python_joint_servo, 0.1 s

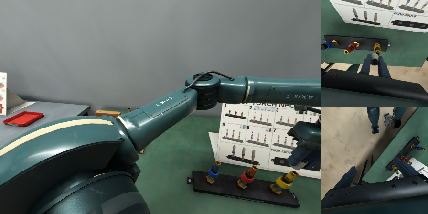R joints 114 48 -67 118 -53 115 -98, 300 -185 341, 0 0 -100, 0 100 0, 110. L joints 99 0 -87 64 -84 97 96, 505 -46 191, 1 1 -100, 54 -84 0, 20. Torso joints 378. Base. Head 50 32. Camera 87 68 488, 55 65 -53, 77 -64 0
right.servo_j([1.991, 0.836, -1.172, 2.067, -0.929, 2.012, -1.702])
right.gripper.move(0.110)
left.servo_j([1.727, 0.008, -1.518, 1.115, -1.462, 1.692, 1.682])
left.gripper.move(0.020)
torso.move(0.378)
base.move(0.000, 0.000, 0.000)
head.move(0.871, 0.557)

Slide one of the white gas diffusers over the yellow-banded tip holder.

right.servo_j([1.991, 0.835, -1.172, 2.067, -0.929, 2.012, -1.701])
left.servo_j([1.711, -0.034, -1.535, 1.063, -1.482, 1.667, 1.723])
left.gripper.move(0.010)
